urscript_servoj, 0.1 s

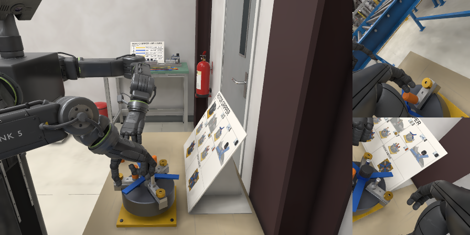R joints 115 87 -112 127 82 -56 18, 442 -302 211, 0 0 -100, 91 42 0, 51, tips 13 7 104, 20 71 105, 5 71 105, -8 34 55, -18 33 50. L joints 89 16 -91 99 104 -54 -28, 404 -109 176, 1 0 -100, 27 96 0, 50, tips 12 -8 104, 20 -70 105, 5 -70 105, -8 -34 54, -18 -33 49. Torso joints 728. Base. Camera 535 -759 542, 1 93 -38, 100 -2 -1
servoj([2.0146, 1.5156, -1.9521, 2.2144, 1.4329, -0.9843, 0.3173]) # right
rq_move(94) # right
set_thumb([0.013, 0.007, 0.104]) # right
set_index([0.020, 0.071, 0.105]) # right
set_middle([0.005, 0.071, 0.105]) # right
set_ring([-0.008, 0.034, 0.055]) # right
set_little([-0.018, 0.033, 0.050]) # right
servoj([1.5524, 0.2874, -1.5943, 1.7340, 1.8236, -0.9492, -0.4902]) # left
rq_move(97) # left
set_thumb([0.012, -0.008, 0.104]) # left
set_index([0.020, -0.070, 0.105]) # left
set_middle([0.005, -0.070, 0.105]) # left
set_ring([-0.008, -0.034, 0.054]) # left
set_little([-0.018, -0.033, 0.049]) # left
set_torso([0.728])
set_base([0.000, 0.000, 0.0000])

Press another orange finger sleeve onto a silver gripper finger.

servoj([2.0145, 1.5165, -1.9522, 2.2137, 1.4330, -0.9847, 0.3157]) # right
rq_move(93) # right
set_thumb([0.012, 0.007, 0.104]) # right
set_index([0.020, 0.070, 0.105]) # right
set_middle([0.005, 0.071, 0.104]) # right
servoj([1.5107, 0.4702, -1.6207, 1.9175, 1.7804, -0.9265, -0.4972]) # left
rq_move(99) # left
set_thumb([0.012, -0.009, 0.104]) # left
set_ring([-0.008, -0.034, 0.055]) # left
set_little([-0.018, -0.033, 0.050]) # left
set_base([0.000, 0.000, 0.0005])
